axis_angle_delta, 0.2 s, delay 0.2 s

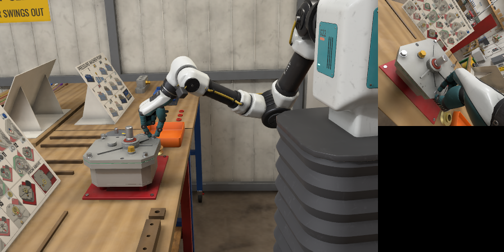R 452 -371 1019, 1 -16 -99, 100 2 0, 0, tips 15 36 125, 16 59 125, 7 44 66, -10 40 59, -21 40 54. Base. Camera 446 815 1442, -9 -94 -32, -99 11 -4

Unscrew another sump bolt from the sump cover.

position: -0.1 -0.1 0.0; rotation: -0.23 -0.11 0.97 51.0; thumb: 0.1 1.7 -0.7; index: 0.3 -1.6 -0.6; middle: 0.0 0.0 -0.3; ring: 0.0 0.1 -0.2; little: 0.0 0.1 -0.2
base: 0.0 0.0 0.0
